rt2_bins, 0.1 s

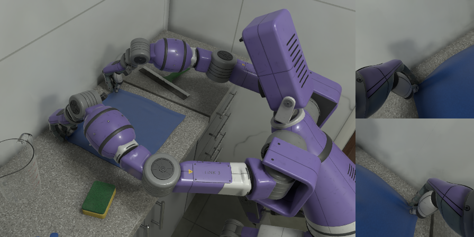R 772 22 16, 0 0 -100, 100 5 0, 0, tips 14 37 124, 22 52 126, 3 50 125, -13 47 122. L 758 295 15, 0 0 -100, -100 -4 0, 0, tips 17 -48 120, 23 -59 125, 4 -57 124, -12 -53 122. Camera 150 828 847, 28 -66 -69, -88 -46 8

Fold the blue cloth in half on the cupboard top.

0 127 128 130 128 128 128 255 128 129 128 128 128 128 128 128 128 128 128 128 128 128 130 128 128 128 255 128 128 128 128 128 128 128 128 128 128 128 128
